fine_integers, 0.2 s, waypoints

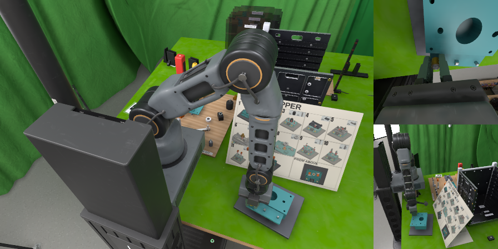R 57 -312 77, 0 0 -100, 1 -100 0, 17. Base. Camera -363 -300 851, 63 31 -71, 37 -93 -7
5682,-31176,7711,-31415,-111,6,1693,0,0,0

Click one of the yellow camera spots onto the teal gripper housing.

5678,-31179,7804,-31414,-95,9,3193,5,0,2
